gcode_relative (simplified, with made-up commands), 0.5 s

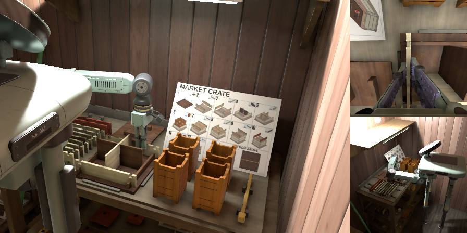R 612 -178 74, 0 0 -100, -99 15 0, 8. Base. Camera -379 -470 663, 90 15 -41, 19 -98 6

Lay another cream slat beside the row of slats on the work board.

G91 G1 X-0.1 Y0.2 Z17.6 A0.0 B0.0 C0.0 S0.4
